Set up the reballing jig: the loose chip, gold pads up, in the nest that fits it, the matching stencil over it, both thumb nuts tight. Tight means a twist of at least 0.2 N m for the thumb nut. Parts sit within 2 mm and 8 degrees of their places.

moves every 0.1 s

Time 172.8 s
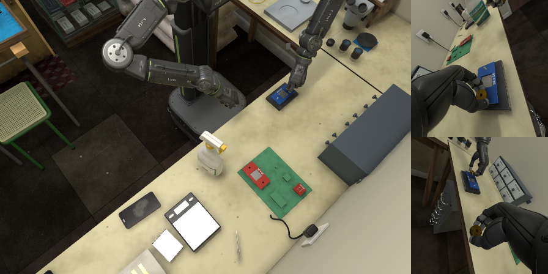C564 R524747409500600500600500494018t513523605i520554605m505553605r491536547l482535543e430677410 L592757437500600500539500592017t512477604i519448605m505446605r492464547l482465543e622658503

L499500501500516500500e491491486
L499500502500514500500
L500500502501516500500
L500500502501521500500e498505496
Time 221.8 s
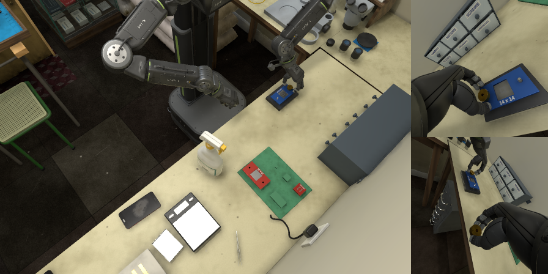C564 R524747409500600500600500494018t513523604i520555605m506553605r491536547l482535543e430678411 L593757437500600501416499554037t513485604i520436605m505436605r492467555l482467550e617669495

L499500501499476499500
hold
L500499501
hold
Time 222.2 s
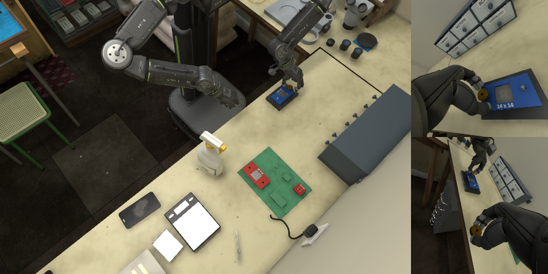C564 R524747409500600500600500494018t512523604i520554605m506554605r491536547l482535543e430678411 L592757437500600500409500541037t513485604i520436605m505436605r492467555l482467550e614670492

Rt502511497m499494497
Lt500498500i500502500m500502500
Lt500495500i500505500m500505500
L500499500500501500500i500505500
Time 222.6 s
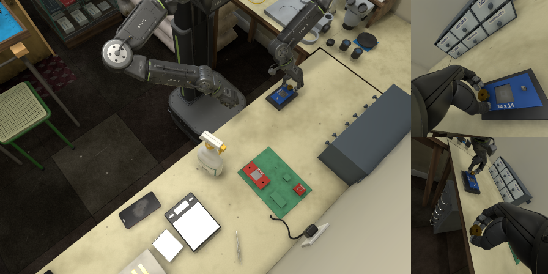C564 R524747409500600500600500494018t512523604i520554605m505553605r491536547l482535543e430678411 L593757437500600500409500541031t513483604i520439605m505439605r492467555l482467550e614670492

L500499500500502500500t500495500i500505500m500505500
Rt502512497m500496499 Lt500496500i500505500m500505500
L501499501499503500500t500496500i500505500m500505500
L500499501499504500500t500496500i500505500m500505500
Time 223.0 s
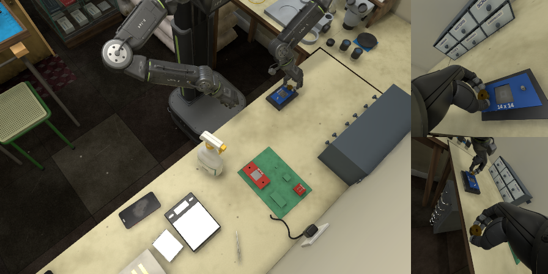C564 R524747409500600500600500494018t513523604i520554605m505553605r491536547l482535543e430678411 L593757436500600500410500543021t513479605i520445605m505444605r492467555l482467550e614670492

L500499502500505500500t499500500i500505500m500503500
L500499502500506500500i500506500m500500499
L500500502500510500500t500496499i500502499m500503499e503494503
L500499502500516500500t501488497i499505498m500506498r500499498l500500499
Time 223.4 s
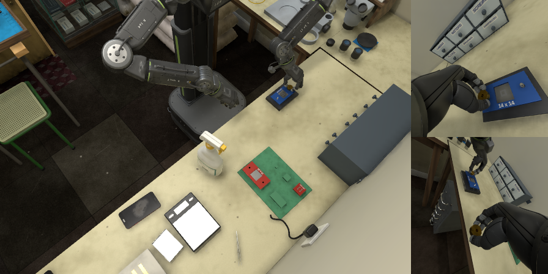C564 R524747409500600500600500494018t513523604i520554605m505553605r491536547l482535543e430678411 L593757436501600500414501552020t513479605i520448606m505445605r492466555l482467550e615669493

L500499502500523500500t501482495i498507497m500509497r500500497l501500498
L499499502500527501500t500486496i499506498m500506498
L500499502500531501500t500485496i499507498m499507497r500500498l501500498e516503524
L500500502500535501500t500484495i499508497m499508496r500500498l500500498e520512534
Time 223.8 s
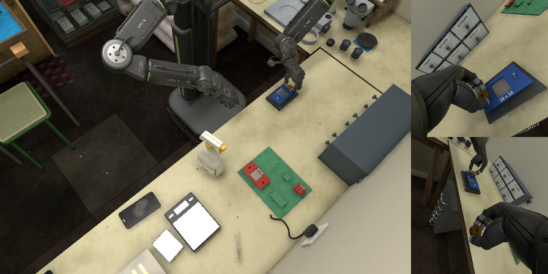C564 R524747409500600500600500494018t513523604i520554605m505553605r491536547l482535543e430678411 L592757437500600500432500573018t514477604i520448605m505446605r492466553l483467548e619667497

L500500501500538500500t500483495m499509496r500500498l500500498e519513535
L500499501499541500500t500482495i498509497r500500498l500500498e516506531
L500499501499543500500r500500498l500500498
L501499501499545500500t500482494r500500498
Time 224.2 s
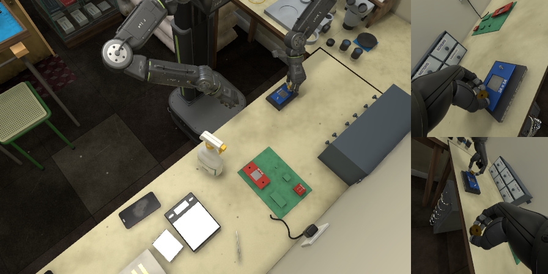C564 R524747409500600500600500494018t513523604i520554605m505553605r491536547l482535543e430678411 L592757437501600501480499598017t514477605i519448605m505446605r492466550l482467545e624669508

L502499501499547501500
L502499501500547501500r500499498l500499499
L503499501500537500500
L503499501500526500500
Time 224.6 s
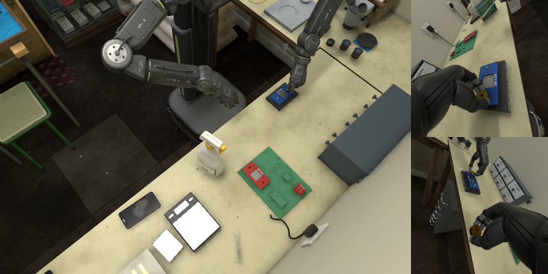C564 R524747409500600500600500494018t513523604i520554605m505553605r491536547l482535543e430678411 L592757437500600500531500595017t514477604i519448605m505447605r492466548l482466544e623660505

L502499501500517500500
L502499500500513500500t498483494m500508497r499499499l500499499
L501499500499512500500
L501498500499513500500e497498494
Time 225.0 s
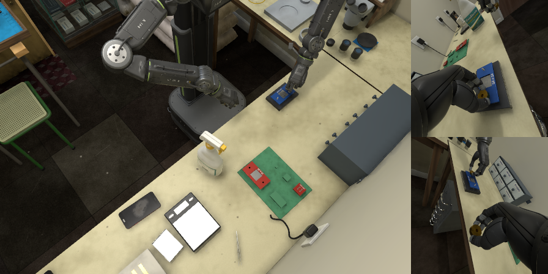C564 R524747409500600500600500494018t513523604i520554605m505553605r491536547l482535543e430678411 L593757437500600500546500589017t515477604i519448605m505447605r491465547l482465543e620656501

L501499500500513500500
L502500501501516500500e500505499
L502500501501526499500t497482494i499508497r500499500
L501499501500537499500e501517500
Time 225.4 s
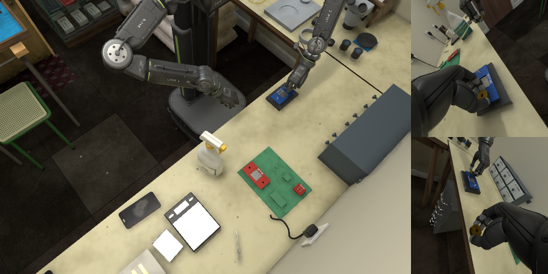C564 R524747409500600500600500494018t513523604i520554605m505553605r491536547l482535543e430678411 L592757437500600500566500575017t514477604i519448605m505447605r491464547l482465543e620657500

Re501501500 L501499500500544500500e501527500
Re500501500 L501499500500546500500e500535500
L502499500500545500500
L502500500500543500500
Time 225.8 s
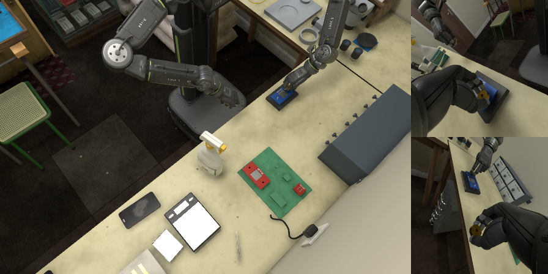C564 R524747409500600500600500494018t513523604i520554605m505553605r491536547l482535543e430678411 L593757437500600500596500529017t513477604i520448605m505446605r491464547l482465543e620666500

L501500500500540500500
L501500500500538500500
L500500500500535500500e481516479
Ri498492497 L500499500500532500500t498483495
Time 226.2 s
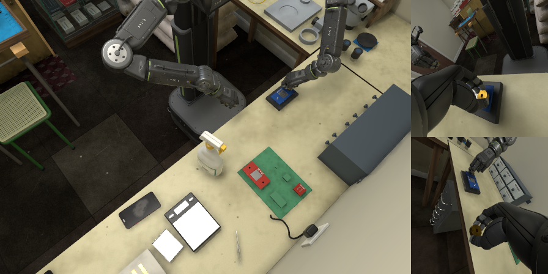C564 R524747409500600500600500494018t513523604i520554605m505553605r491536547l482535543e430678411 L593757437500600500599500489017t513476604i520448605m505446605r491464547l482465543e615672493

L500499500500528500500e484514484
L500499500500523500500
L499499499500515500500
hold
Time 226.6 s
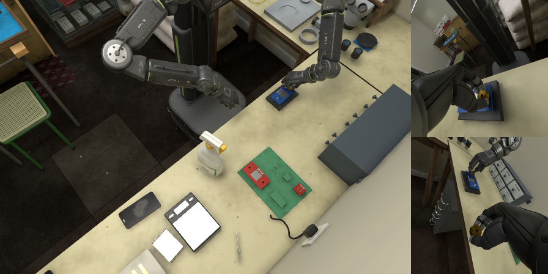C564 R524747409500600500600500494018t513523604i520554605m505553605r491536547l482535543e430678411 L593757437500600501592500461017t512476604i520448605m505446605r491464547l482465543e610675488

hold
L499499500
hold
Lt499488497i499506499m500507498
Lt500497499i500502499m500502499
L499500499499499500500t500501500i500499500m500499500
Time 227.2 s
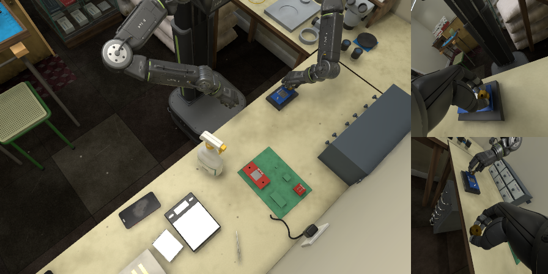C564 R524747409500600500600500494018t513523604i520554605m505553605r491536547l482535543e430678411 L593757437500600501591500459018t512477604i520447605m505445606r491464547l482465543e610675488

L499500499499498500500t500501500i500499500m500499500
L499500500499497500500t500502500i500498500m500498500
L499499501500496500500t499502500i500498500m500498500
L500499501500494500500t499506500i500493500m500494500r500500501l500500501
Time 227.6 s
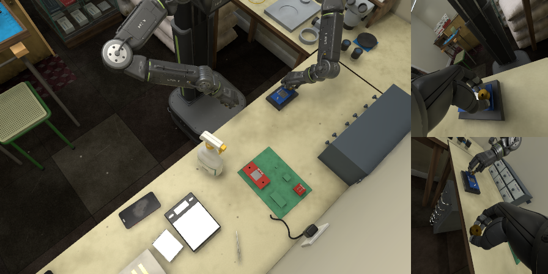C564 R524747409500600500600500494018t513523604i520554605m505553605r491536547l482535543e430678411 L593757437500600500593500463024t512480604i520445605m505443606r491464547l482465543e610675488

L500499501500486500500t500508500i500491500m500493500
L500499502500477500500t500506500i500493500r500502505l500502504
L500499502500467500500t501502500r500501503l500501503
L500499501499459500500m501499500r500503504l501502503
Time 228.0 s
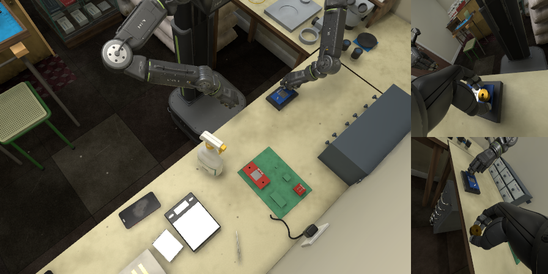C564 R524747409500600500600500494018t513523604i520554605m505553605r491536547l482535543e430678411 L593757437501600501600499491037t512486604i520437605m505436606r491465551l481467546e614674493

L500499501499453500500r500502503l501501502
L499499501499448500500r500501503l501501502
L499498501499444501500
L499498501499445501500l500500501
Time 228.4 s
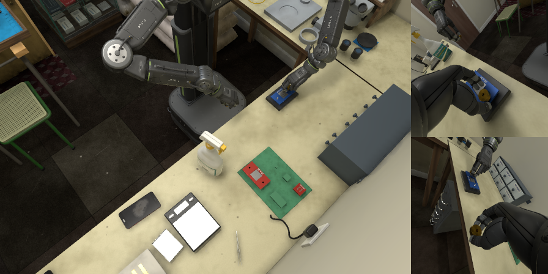C564 R524747409500600500600500494018t513523604i520554605m505553605r491536547l482535543e430678411 L593757437501600501586499551036t513485604i520437605m506436606r491467554l482468549e622668503

L500499501499457501500r500499501l500500501
L500499501499471501500
L500499501499481500500
L499499501500485500500r500500501l500499501
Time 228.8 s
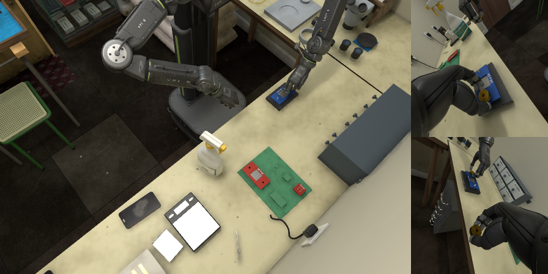C564 R524747409500600500600500494018t513523604i520554605m505553605r491536547l482535543e430678411 L593757437500600500562500579036t513485604i520437605m506436606r491466555l482468549e623661504

Rt501512497i499493498 L499500501500486500500
L499500501500487500500
L500500502500487500500
L499498501499486500500
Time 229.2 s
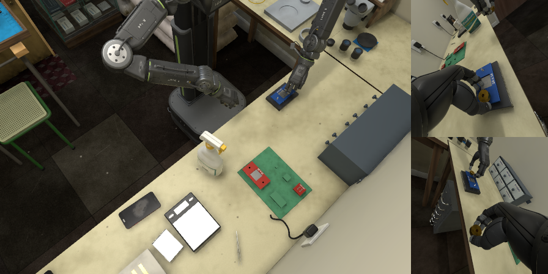C564 R524747409500600500600500494018t513523604i520554605m505553605r491536547l482535543e430678411 L593757437500600500548500588036t513485604i520437605m506436606r491466556l482467550e621656501

L499499501499484500500e496493494
L500499500499471500500e498497497
L501500501500455500500e504509505
L502501503501443500500e507522509
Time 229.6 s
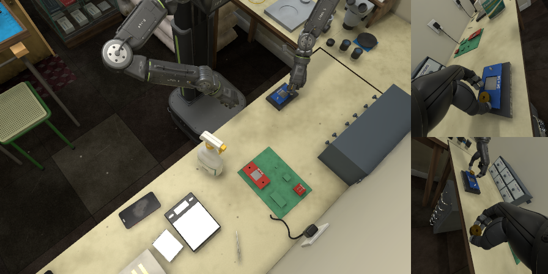C564 R524747409500600500600500494018t513523604i520554605m505553605r491536547l482535543e430678411 L592757436499600498519502598036t513485604i520437605m506436606r491466556l482467550e620655500

L502501505502439500500
L501500505502440500500
L500499503501443500500
L499499501500448499500e487520480
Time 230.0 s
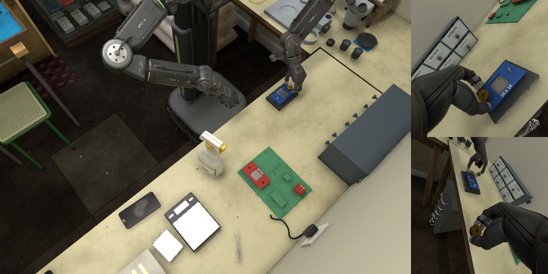C564 R524747409500600500600500494018t513523604i520554605m505553605r491536547l482535543e430678411 L593757437499600501450499587036t513485604i520437605m506436606r491466556l482467550e620664500

L499500501500452499500
L498500501499458499500
L499500501499465499500e485510481
L499499501499477499500
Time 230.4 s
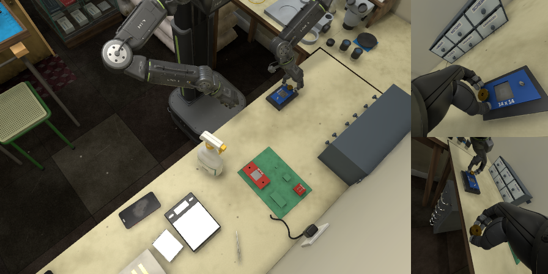C564 R524747409500600500600500494018t513523604i520554605m505553605r491536547l482535543e430678411 L592757437500600500411500546036t513485604i520437605m506436606r491466556l482467550e616670494

hold
L500499500500496500500
Rt500511497
hold
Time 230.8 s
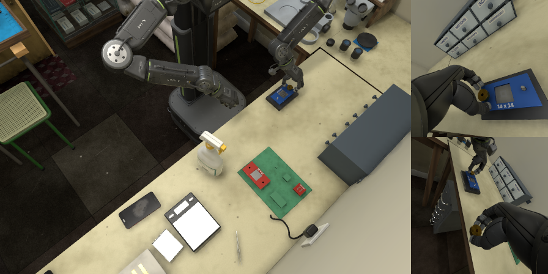C564 R524747409500600500600500494018t513523604i520554605m505553605r491536547l482535543e430678411 L592757437500600501409500541036t513485604i520437605m506436606r491466556l482467550e614670492

Lt500498500i500502500m500503500
Lt500495500i500505500m500506500
L500500502499501500500i500505500
L500501502499502500500t500496500i500505500m500506500
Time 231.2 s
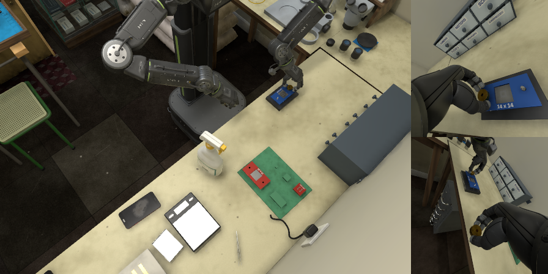C564 R524747409500600500600500494018t512523604i520554605m505553605r491536547l482535543e430678411 L592757437500600500409500541027t513481604i520441605m506441606r491466556l482467550e614670492

L500501503500502500500t500496500i500505500m500506500
L501501502500503500500t500496500i500505500m500506500
L501500501500504500500t500496500i500505500m500501499
L500499501500505500500t500498500
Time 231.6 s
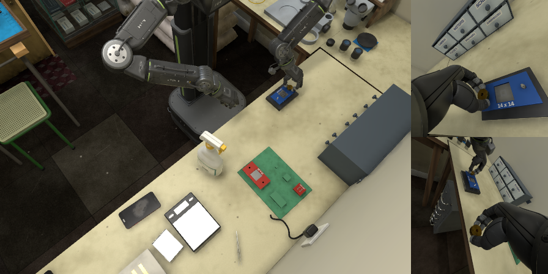C564 R524747409500600500600500494018t512523604i520554605m505553605r491536547l482535543e430678411 L593758437500600500411500545021t513479605i520446606m506445606r491466556l482467550e614670492

L500499501500506500500t500494498i499503499m499505498r500500499l500500499
L500499501500510500500t501487497i499505498m499508498r500500497l500500498
L501499501500516500500i499506498l501500498e504493505
L500499501500522500500t500487497i499506498m500507498l501500498
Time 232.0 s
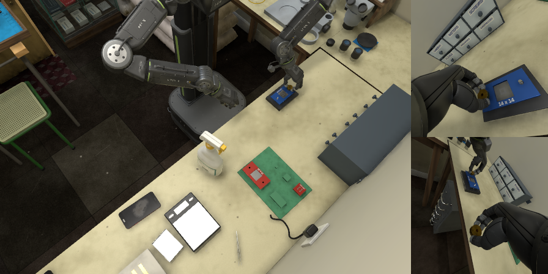C564 R524747409500600500600500494018t512523604i520554605m505553605r491536547l482535543e430678411 L593757437500600501418500557019t514478605i520447605m505446605r492466553l482467548e616669493

L500499501500527500500r500500498l501500498
L500499501499532500500t499486496r500500498e516503524
L500499502499535501500t499487497r500500498l500500498e520512534
L500499502500538501500t499486496r500500498l500500498e520513537
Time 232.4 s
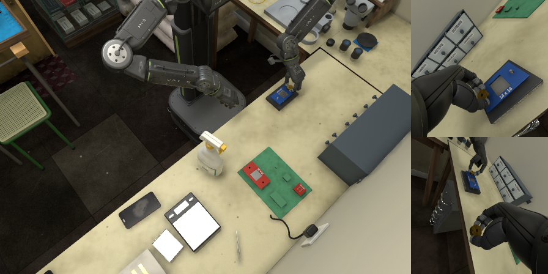C564 R524747409500600500600500494018t512523604i520554605m505553605r491536547l482535543e430678411 L593758437500600501445499584018t513477605i520447605m505446606r492466551l482467546e620668500

L501499502500540500500t500485495i499506498m500508497r500500498e517508534
L501499501499543500500t500483495i499507498m500509497r500500498l500500498
L501499501499545500500t500482494i499508498m500509496r500499498e509491517
L500499501499547501500l500499498
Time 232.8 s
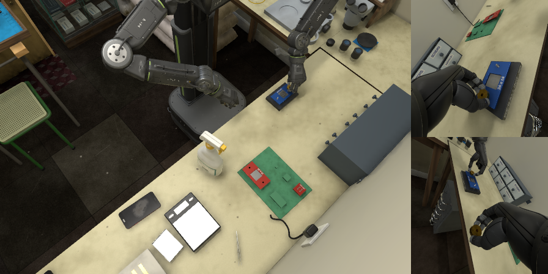C564 R524747409500600500600500494018t512523604i520554605m505553605r491536547l482535543e430678411 L593758437501600501494499600018t513477604i520447605m505446605r492466549l482467544e625669509

L500499501500547501500
L501499501500538501500
L502498501500527500500r500499499l500499499
L501498500499519500500
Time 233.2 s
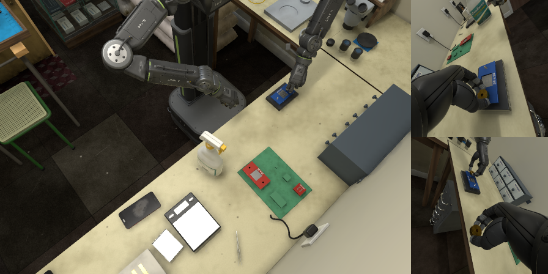C564 R524747409500600500600500494018t512523604i520554605m505553605r491536547l482535543e430678411 L593758437500600500537500593018t514477604i520447605m506446605r492465548l482465543e623659504

L501498500499516500500
L501498500500515501500e493493489
L501498501501515500500
L501499501501522500500e499504498
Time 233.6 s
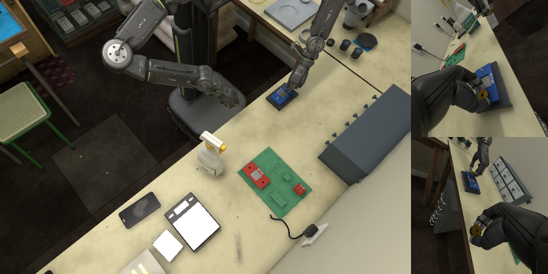C564 R524747409500600500600500494018t512523604i520554605m505553605r491536547l482535543e430678411 L593757437500600499554501584018t514477604i520447605m506447605r492465547l482465542e620656500

L501499501501533499500
L500499501500541499500e501521499
Re501501500 L500498501500545500500e500530499
L501499501500545500500t498482494i499506498m499508497r500499499e498535497
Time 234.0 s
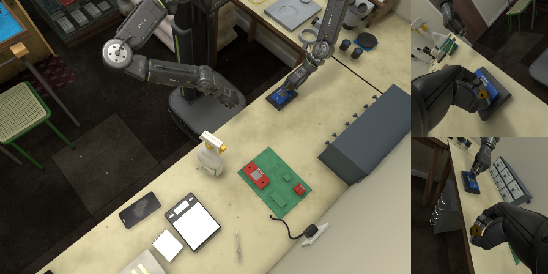C564 R524747409500600500600500494018t512523604i520554605m505553605r491536547l482535543e430678411 L593757437500600500587500549018t514477604i520448605m506447605r492465547l482465542e620662500

L501499501501544500500
L501499501500542499500
L500499501500540499500
Rt502511497m500495497 L500499500500537500500e482518479
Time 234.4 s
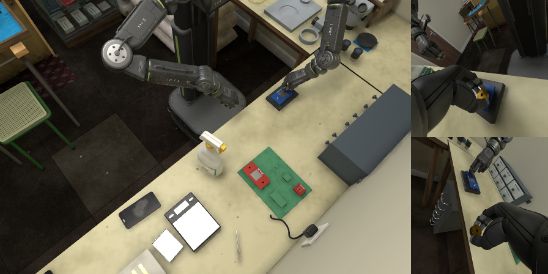C564 R524747409500600500600500494018t512523604i520554605m505553605r491536547l482535543e430678411 L593758437500600500600500506017t513476604i520447605m505446606r492464547l482465542e617670495

L500499500500534500500
L500499501500530500500
L500499501500526500500
L500499500500520500500
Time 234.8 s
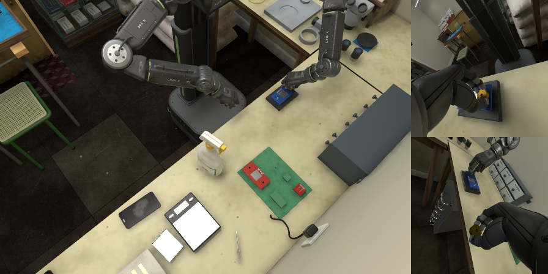C564 R524747409500600500600500494018t513523604i520554605m505552604r491536547l482535543e430678411 L593758437500600500594500465017t512476604i520447605m505446606r492464547l482465542e611674489

Rt500512497m500496499 Lt500486496i499506498
Lt500484495i499507497
Lm500510496
hold
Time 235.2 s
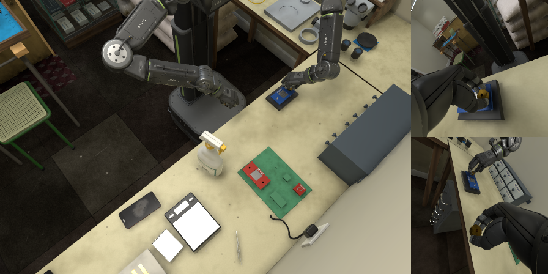C564 R524747409500600500600500494018t513523604i520554605m505553605r491536547l482535543e430678411 L593758437500600500591500459017t512476604i520447605m505446606r492464547l482465542e609675487

hold
L499499501t500492498i499504499m500505498
L499499501500499500500t499500500i500500501m499500500
L500499502500498500500t500501500i500499500m500499500
L500499502500497500500t500501500i500498500m500498500
L500500502500497500500t500502500i500498500m500498500
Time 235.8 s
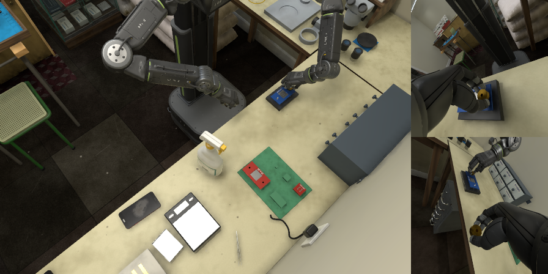C564 R524747409500600500600500494018t513523604i520554605m505553605r491536547l482535543e430678411 L593757437500600500592500461021t512478604i520446605m505444606r492464547l482465542e610675488

L500500501500495500500t500502500i500497500m500497500
L500500502500487500500t500507500i500492500m500492500r500501503l500502502
L500500502500478500500t500506500l500502504
L500499502500468500500m501495499r500502506l500501503
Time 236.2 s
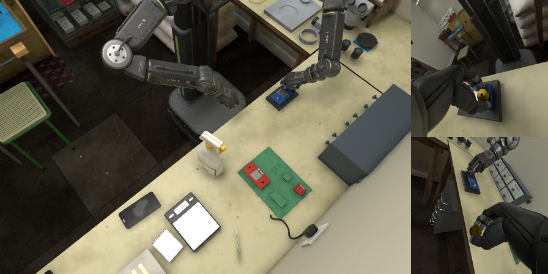C564 R524747409500600500600500494018t513523604i520554605m505553605r491536547l482535543e430678411 L593758437500600500597500474033t512483604i520439605m505437606r492465549l482467544e612674490

L499499502499460500500r500500504l501500505
L499499501499454500500r500500502l501500504
L499498501499449500500r500500502
L499498500500444500500
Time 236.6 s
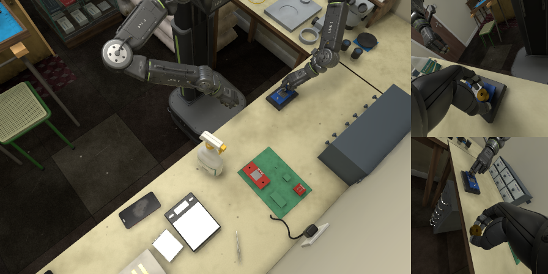C564 R524747409500600500600500494018t513523604i520554605m505553605r491536547l482535543e430678411 L593758437501600500598499518036t512485604i520437605m505436605r492465552l482467549e620670499

L499498500499443501500l500500501
L500499501499455501500r500500502
L500499502499469501500
L500499501499479500500
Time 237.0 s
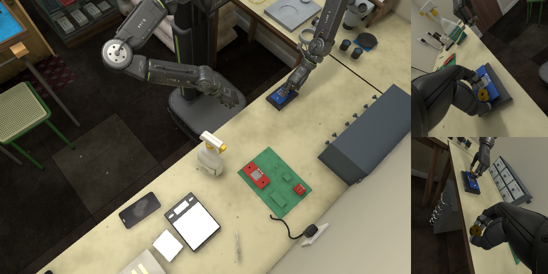C564 R524747409500600500600500494018t513523604i520554605m505553605r491536547l482535543e430678411 L593758437500600501568500574036t512485604i520437605m505436605r492466555l482467550e622662504

L500499501500483500500
L500500501500485500500
L500499501500485500500
L499499501499485500500
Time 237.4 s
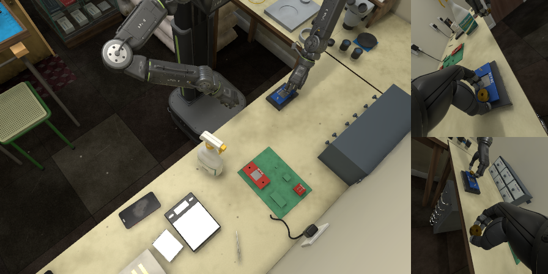C564 R524747409500600500600500494018t513523604i520554605m505553605r491536547l482535543e430678411 L593758437500600500552500586036t512485604i520437605m505436605r492466555l482467550e621657501

L500498500499484500500e496492494
L500499500499473500500e498497497
L501500501500457500500e503507504
L501501502501445500500e509525513
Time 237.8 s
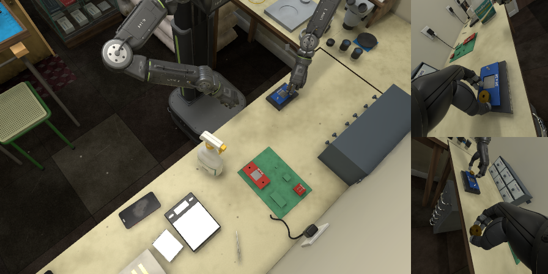C564 R524747409500600500600500494018t513523604i520554605m505553605r491536547l482535543e430678411 L593757436499600498523502597036t512485604i520437605m505436605r492466555l482467550e620656501

L501501504502440500500e510539516
L501500505502440500500
L501500504501442499500e494533492
L500499502500446499500
